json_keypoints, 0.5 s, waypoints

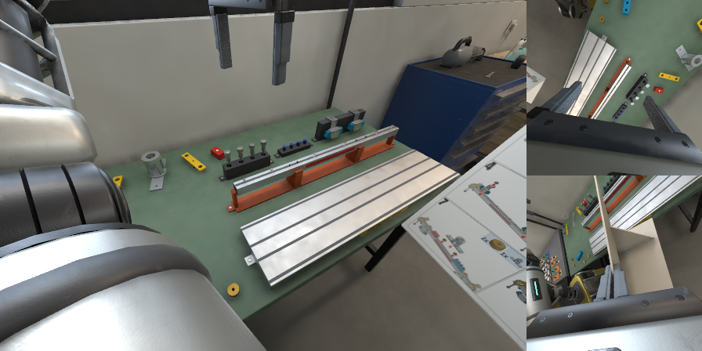R 508 -234 384, -8 70 -71, 77 -42 -49, 3. L 346 313 411, 0 0 -100, 0 100 0, 110. Base. Head 43 43. Camera 101 56 505, 54 50 -68, 68 -73 0
{"right": {"points": [517.2, -317.1, 469.9, 499.4, -228.9, 389.7, 516.8, -238.3, 378.6]}, "left": {"points": [346.1, 312.7, 531.4, 345.7, 377.6, 411.3, 345.3, 247.6, 411.5]}, "base": [0.0, 0.0, 0.000], "head": [0.749, 0.749]}

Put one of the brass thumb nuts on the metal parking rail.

{"right": {"points": [517.3, -316.6, 471.5, 500.6, -229.0, 390.6, 516.0, -237.4, 380.8]}, "left": {"points": [344.2, 369.1, 501.4, 343.1, 401.8, 381.3, 352.0, 336.4, 381.5]}}
